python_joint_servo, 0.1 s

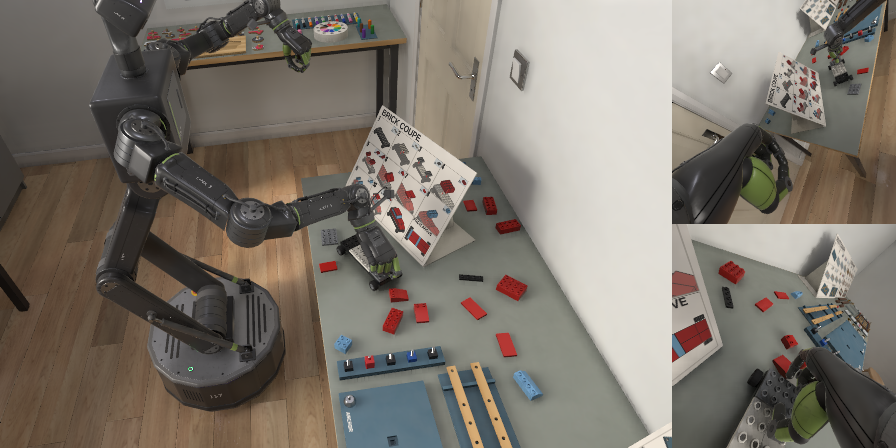R joints 62 39 -77 69 34 -82 100, 591 -368 41, 0 -1 -100, 45 -89 1, 24, tips 17 20 106, 17 73 107, 7 44 64, -10 42 57, -22 41 52. L joints 63 66 -37 114 89 -82 2, 446 269 324, 0 -1 -100, -77 64 -1, 0, tips 17 -42 106, 20 -51 108, 7 -45 64, -10 -42 57, -21 -42 52. Torso joints 466. Base. Camera 388 -1266 1061, 7 73 -68, 99 -14 -5
right.servo_j([1.079, 0.677, -1.340, 1.197, 0.587, -1.429, 1.739])
right.gripper.move(0.024)
right.move_thumb(0.017, 0.020, 0.106)
right.move_index(0.017, 0.073, 0.107)
right.move_middle(0.007, 0.044, 0.064)
right.move_ring(-0.010, 0.042, 0.057)
right.move_little(-0.022, 0.041, 0.052)
left.servo_j([1.092, 1.157, -0.640, 1.983, 1.561, -1.437, 0.038])
left.gripper.move(0.000)
left.move_thumb(0.017, -0.042, 0.106)
left.move_index(0.020, -0.051, 0.108)
left.move_middle(0.007, -0.045, 0.064)
left.move_ring(-0.010, -0.042, 0.057)
left.move_little(-0.021, -0.042, 0.052)
torso.move(0.466)
base.move(0.000, 0.000, 0.000)

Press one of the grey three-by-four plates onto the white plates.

right.servo_j([1.082, 0.679, -1.338, 1.203, 0.589, -1.435, 1.737])
right.move_middle(0.007, 0.044, 0.070)
right.move_ring(-0.010, 0.041, 0.061)
right.move_little(-0.021, 0.040, 0.054)
left.move_thumb(0.021, -0.062, 0.091)
left.move_index(0.023, -0.032, 0.093)
left.move_little(-0.022, -0.042, 0.052)
